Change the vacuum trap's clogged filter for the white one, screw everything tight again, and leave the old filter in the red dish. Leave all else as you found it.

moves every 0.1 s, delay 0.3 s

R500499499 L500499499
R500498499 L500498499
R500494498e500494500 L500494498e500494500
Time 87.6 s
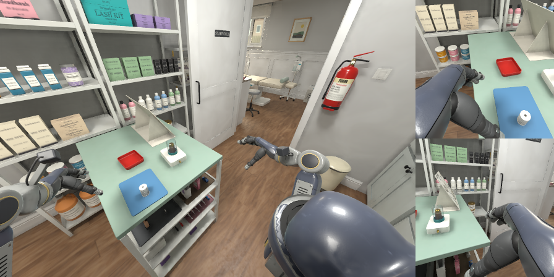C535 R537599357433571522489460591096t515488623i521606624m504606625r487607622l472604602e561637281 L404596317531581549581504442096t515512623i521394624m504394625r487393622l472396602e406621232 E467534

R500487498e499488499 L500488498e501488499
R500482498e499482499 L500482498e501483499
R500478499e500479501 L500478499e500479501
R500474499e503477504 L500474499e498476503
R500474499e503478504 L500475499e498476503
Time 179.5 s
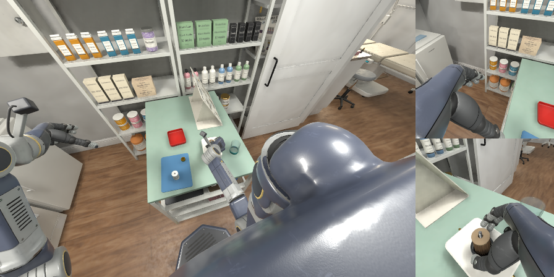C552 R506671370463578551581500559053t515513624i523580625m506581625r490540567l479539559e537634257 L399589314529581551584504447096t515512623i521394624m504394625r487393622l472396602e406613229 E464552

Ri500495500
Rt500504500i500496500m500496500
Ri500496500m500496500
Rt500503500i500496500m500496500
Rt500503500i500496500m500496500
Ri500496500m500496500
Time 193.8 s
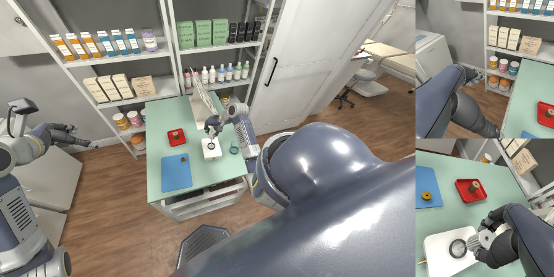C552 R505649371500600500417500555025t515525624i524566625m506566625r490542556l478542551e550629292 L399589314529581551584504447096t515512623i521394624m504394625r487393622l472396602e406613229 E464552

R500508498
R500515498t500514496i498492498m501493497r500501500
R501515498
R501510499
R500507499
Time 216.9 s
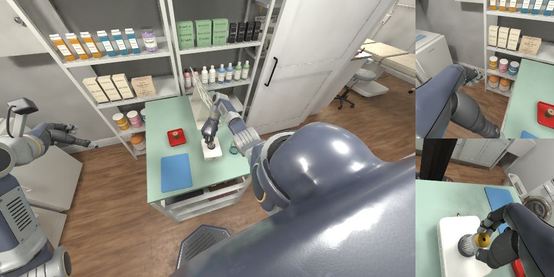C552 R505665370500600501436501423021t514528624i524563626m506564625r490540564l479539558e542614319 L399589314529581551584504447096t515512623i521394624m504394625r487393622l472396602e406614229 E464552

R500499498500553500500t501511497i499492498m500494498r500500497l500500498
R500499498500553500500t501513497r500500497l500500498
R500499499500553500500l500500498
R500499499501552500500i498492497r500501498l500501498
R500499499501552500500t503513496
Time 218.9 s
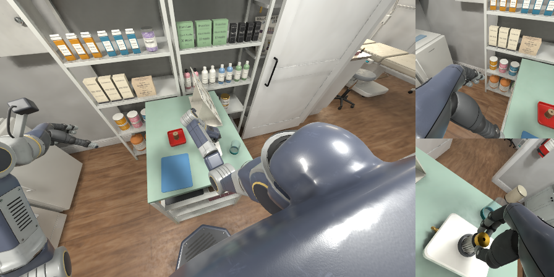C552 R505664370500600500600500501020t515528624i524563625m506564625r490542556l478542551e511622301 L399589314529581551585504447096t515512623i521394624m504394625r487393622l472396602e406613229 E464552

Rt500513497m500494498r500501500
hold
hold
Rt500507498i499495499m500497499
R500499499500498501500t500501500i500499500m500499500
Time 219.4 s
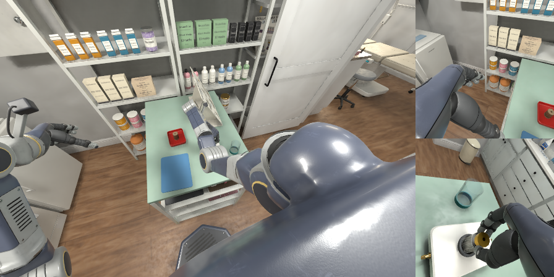C552 R505664370500600500589500454020t515528624i524563625m506564625r490542556l478542551e506614309 L399589313529581551584504447096t515512623i521394624m504394625r487393622l472396602e406613229 E464552

R500499498500493500500t500499500i500501500m500501500
R500499498500485500500t500497500i500502500m500503500
R501499499500469500500t500496500i500503500m500504500
R501499499501454500500t500493500i500508500m500508500r500499502l500499501
R501499499501448500500t500494500i500509500m500509500r500498503l500498504
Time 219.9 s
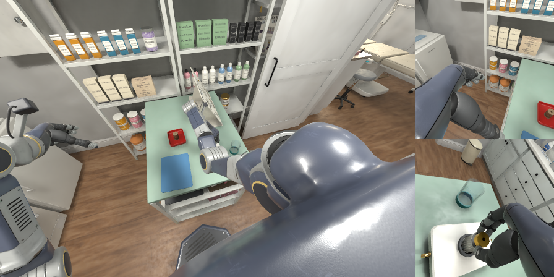C552 R505664370500600500593500464024t515526624i524566626m506565625r490543556l478542551e507616307 L399589314529581551584504447096t515512623i521394624m504394625r487393622l472396602e406613229 E464552

R501499499500447500500t500495500m500506500r500497504l501497504
R501500499500447500500r500499506l501499505
R500500499500447500500
R500500499500447500500r500499503l500500502
R501500499500447500500r500500502l500500502
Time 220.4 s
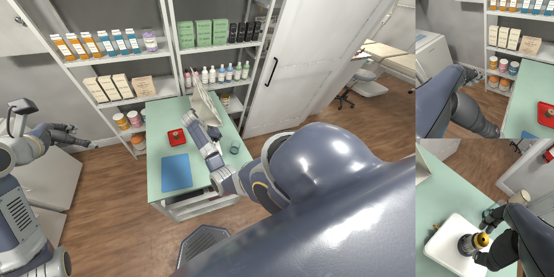C552 R505664370500600500583500555041t515519624i524575626m506575625r490540561l479539555e522631289 L399589314529581551584504447096t515512623i521394624m504394625r487393622l472396602e406613229 E464552

R501500499500448500500r500500502
R501500500501449501500l500500502
R502499500501450501500r500500501e514501496
R502499500500451501500e516499509
R502500500500450500500e515497520
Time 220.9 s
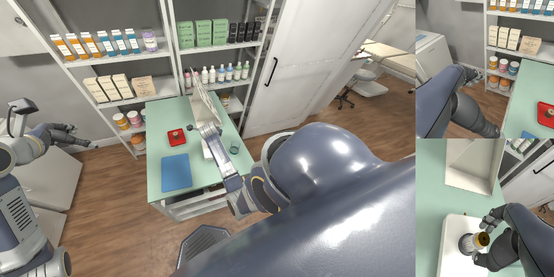C552 R505664370500600499498501600042t515518624i524576626m506575625r490540565l478539559e533635274 L399589314529581551584504447096t515512623i521394624m504394625r487393622l472396602e406613229 E464552

R502500500500448501500
R502500500499447501500
R501499500500447501500
R501499499500447501500
R501499499499447500500l501500500
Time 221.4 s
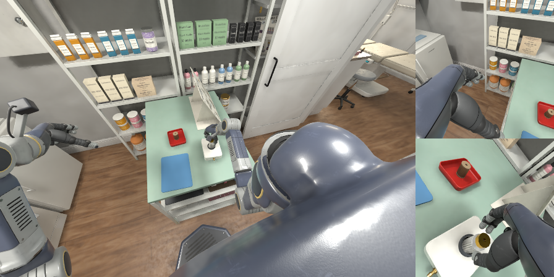C552 R505664370501600500422501563042t515518624i524576626m506575625r490540566l478539559e540633286 L399589314529581551584504447096t515512623i521394624m504394625r487393622l472396602e406613229 E464552

R501499500499446500500
R501499499499446500500
R501498499500447500500
R500498499500447500500
R500498499500447500500
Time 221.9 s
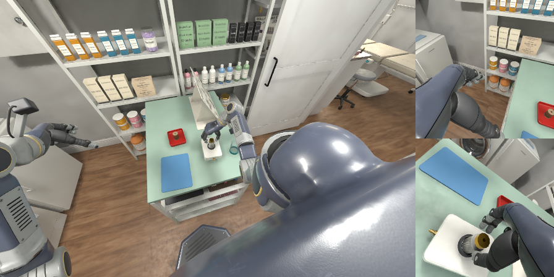C552 R505664370500600500406501466042t515518624i524576626m506575625r490540566l479539559e543620311 L399589314529581551584504447096t515512623i521394624m504394625r487393622l472396602e406613229 E464552

R500498498500448500500
R500499498500448500500
R500499499500448500500
R500498499500463500500
R501498498500485500500
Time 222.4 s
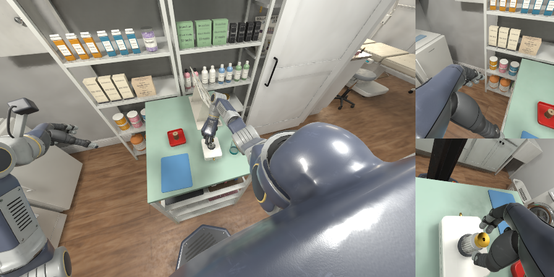C552 R505664370500600500479500402042t515518624i524576626m506575625r490540566l479539559e533603328 L399589314529581551585504447096t515512623i521394624m504394625r487393622l472396602e406613229 E464552

R501499498500497500500
hold
Rt500501500i500497500m500498500
Rt500505500i500494500m500495500
Ri500494500
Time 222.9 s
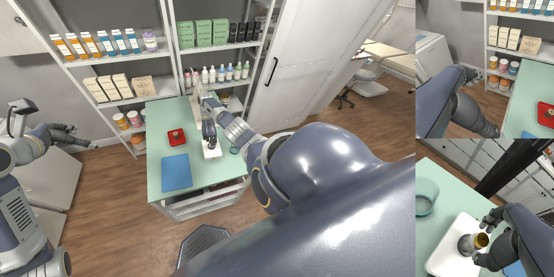C552 R505664370500600500522500402042t515518624i524576626m506575625r490540566l479539559e529600330 L399589314529581551584504447096t515512623i521394624m504394625r487393622l472396602e406613229 E464552

Rt500504500i500494500m500495500
Rt500504500i500494500m500495500
Ri500494500m500495500
Rt500504500i499494500m500495500
Rt500504500i499498499m500495500
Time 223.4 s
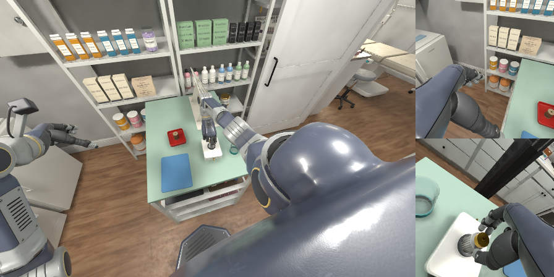C552 R505664370500600500522500402030t515523624i524568626m506569625r490540566l479539559e529600330 L399589314529581551584504447096t515512623i521394624m504394625r487393622l472396602e406613229 E464552

Rt500504500m500499500
R500500499500505500500t500504499i500495499m500498499
R500500499500514500500t500510497i499492498m500495497r500501498l500500498
R500500498501528500500t501515496i499489498m500492497r500500497
R500500498501543501500i498490497r500500497l501500497e523513493
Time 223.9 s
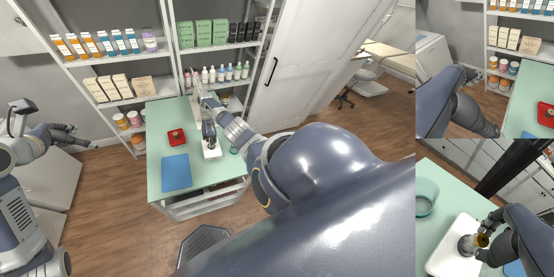C552 R505664370500600500521500402023t515526625i524565625m506565626r490540566l479539559e529600330 L399589314529581551584504447096t515512623i521394624m504394625r487393622l472396602e406613229 E464552

R501500498500551501500i498490497r500500497
R501500499500553500500t503515496r500500497l501500498
R500500499500553500500r500500497l500500498
R500500499500553500500m499493497r500500497l500500498
R500500499500553500500
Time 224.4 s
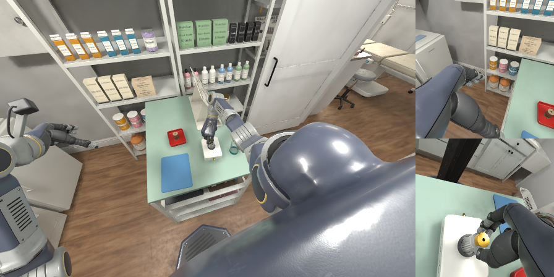C552 R505664370500600500452500412020t513528624i524562626m507563625r490540562l479539556e540610323 L399589314529581551584504447096t515512623i521394624m504394625r487393622l472396602e406614229 E464552

R500500499501553500500t504515496r500501497l500501498
R500500498501553500500
R501500498500553500500
R501500499500553500500r499501499l500501499
R500500498500553500500
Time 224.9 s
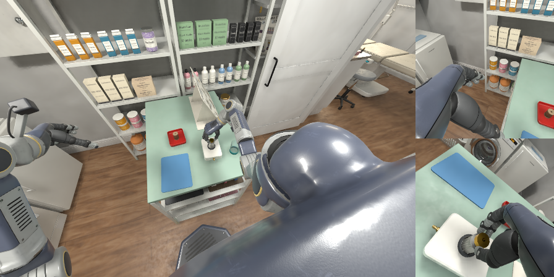C552 R505664370500600500400500494020t514528624i524562626m506563625r491541558l479540553e543628299 L399589314529581551584504447096t515512623i521394624m504394625r487393622l472396602e406614229 E464552

R500500498500552500500
R500500498500551500500r500501499l500501499
R500500498500549499500e490504480
R500500498500548499500e487502490
R500500498500549499500e485500500
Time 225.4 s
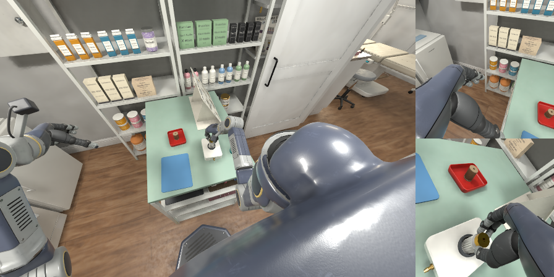C552 R505664370500600499442500582020t515528624i524563626m506563625r490542557l478541552e538634277 L399589314529581551584504447096t515512623i521394624m504394625r487393622l472396602e406614229 E464552

R500500498500551499500
R500500498499553499500
R500500498499554500500
R499500498500553500500
R499500499500553499500
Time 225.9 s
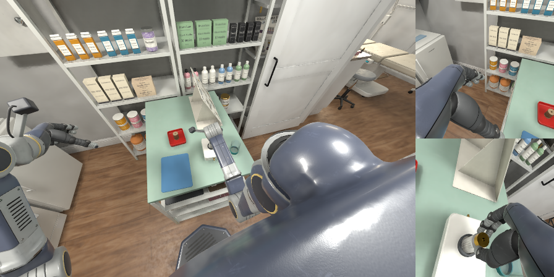C552 R505664370499600500533500594020t515528624i524563626m506563625r490542556l478542551e530634279 L399589314529581551585504447096t515512623i521394624m504394625r487393622l472396602e406613229 E464552

R500500499499553500500
R500500499499553500500
R500500499499553500500
R500500499500553500500
R500499498500542500500
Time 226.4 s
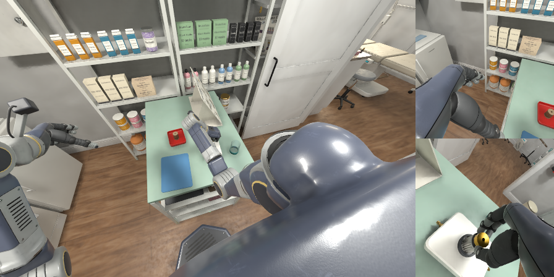C552 R505664370499600500598500521020t515528624i524563626m506563624r490542556l478542551e514625298 L399589314529581551585504447096t515512623i521394624m504394625r487393622l472396602e406613229 E464552

R500499498500521500500
hold
hold
Rt502512497i498492498m500496499r500501500
R500500499500498501500t500504499i499497499m500498499
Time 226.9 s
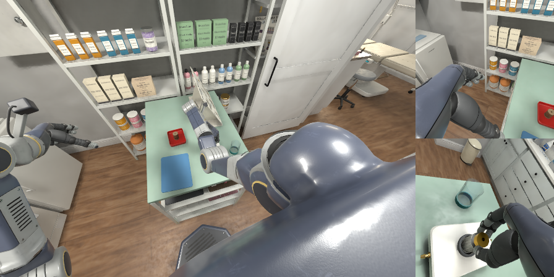C552 R505664370500600500588500453020t516528624i524563626m506563624r490542556l478542551e506614309 L399589314529581551584504447096t515512623i521394624m504394625r487393622l472396602e406613229 E464552

R500500499500493500500t500499500i500501500m500501500r500499500
R500499499500485500500t500498500i500502500m500502500r500499500
R501499499500469500500t500497500i500503500m500503500
R501500500501454500500t499496500i500503500m500504500
R501500499501448500500t499492500i500510499m500510500r500498502l500499501
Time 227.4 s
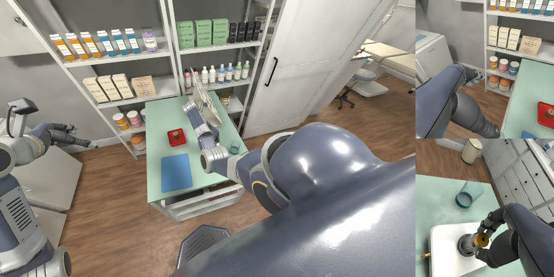C552 R505664370500600500592500460022t516527624i524565626m506564625r490542556l478542551e507616307 L399589314529581551584504447096t515512623i521394624m504394625r487393622l472396602e406613229 E464552

R501499498500447500500t499494500r500499506l501498505
R501499499500447500500r500499505l500498504
R500500499500447500500i500501500l501498506
R500500499500447500500r500500502
R500500499500447500500r500500502l501500504
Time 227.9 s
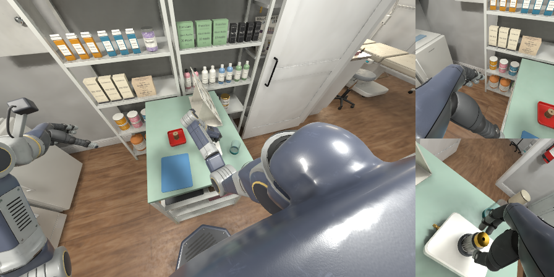C552 R505664370500600500583500555041t515519624i524576625m506575625r490540561l478540555e522631289 L399589314529581551584504447096t515512623i521394624m504394625r487393622l472396602e406613229 E464552

R501500499500448500500r500500502l500500502
R502499500500449501500r500500502
R501499500501451501500r500500502e513501496
R501500500501452501500r500500502e516499508
R502501500500450501500
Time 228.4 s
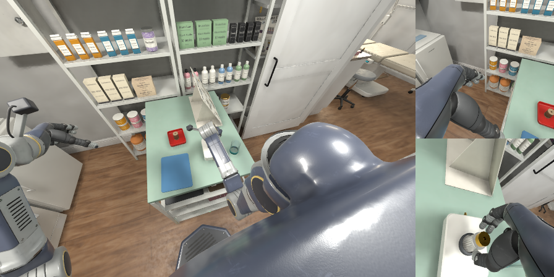C552 R505664370501600499508501600042t515518624i524575625m506575625r490540564l479539559e533635274 L399589314529581551584504447096t515512623i521394624m504394625r487393622l472396602e406613229 E464552

R502500500500448501500e513494530
R502499500499447500500
R503499500499447500500
R501499500499446501500
R501499499499446501500
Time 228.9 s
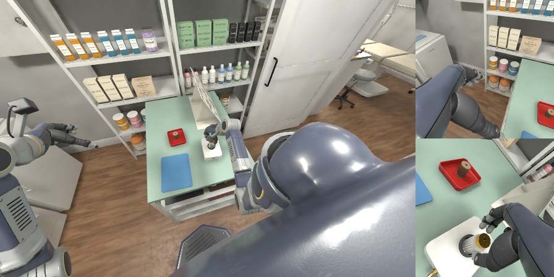C552 R505664370501600500423501563042t515518624i524575625m506575625r490540566l479539559e540633285 L399589314529581551584504447096t515512623i521394624m504394625r487393622l472396602e406613229 E464552

R501499499499447501500
R501498499499447500500
R501498499500447500500
R501498499500447500500
R500498499500447500500
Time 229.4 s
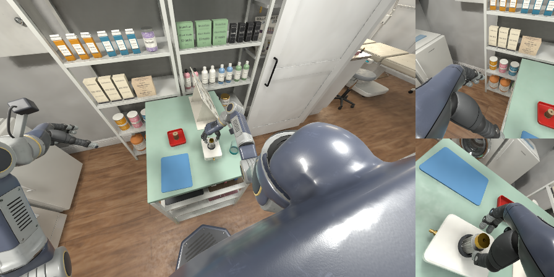C552 R505665370500600500406501467042t515518624i524575625m506575625r490540566l479539560e544620311 L399589314529581551584504447096t515512623i521394624m504394625r487393622l472396602e406613229 E464552

R500498499500447500500
R500499498500447500500
R500498498500448500500
R500498499500463500500
R501499498500485500500
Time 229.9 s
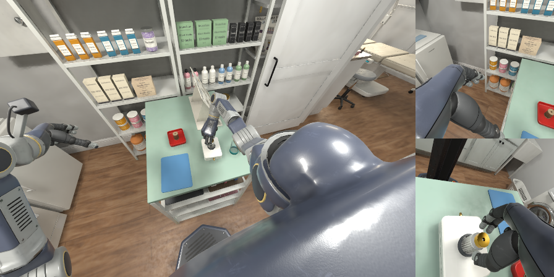C552 R505665370500600501479501402042t515518624i524575625m506575625r490540566l479539560e533602329 L399589314529581551585504447096t515512623i521394624m504394625r487393622l472396602e406614229 E464552

R501499498
hold
Rt500501500i499499500m501499500
R500499498500500500500t500505500i499495500m501496500
R500499498
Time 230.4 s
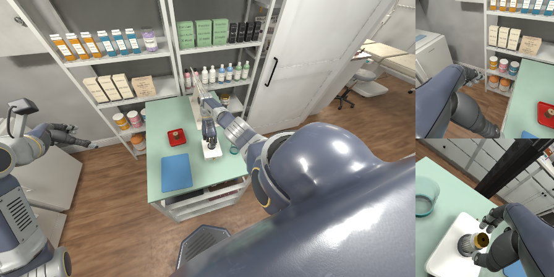C552 R505664370500600500522500402042t515518624i524575625m506575625r490540566l479539560e529600330 L399589314529581551584504447096t515512623i521394624m504394625r487393622l472396602e406614229 E464552

Rt500504500i500496500m500496500
Rt500503500i500496500m500496500
Rt500503500i500496500m500496500
Rt500503500i500496500m500496500
Rt500504500i500496500m500496500
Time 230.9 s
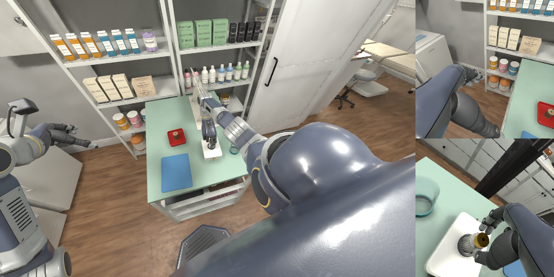C552 R505664370500600500522500402032t515523624i523570625m507571625r490540566l479539560e529600330 L399589314529581551584504447096t515512623i521394624m504394625r487393622l472396602e406613229 E464552

Rt500504500i500496500m500496500
Rt500499500i500498500m500496500
Rt500501500i500499500m499500500
R500500499500506500500t500507498i500497499m499498499r500500499l500500499
R500500499500514500500t501514497i499494498m500496498r500500497l501500497
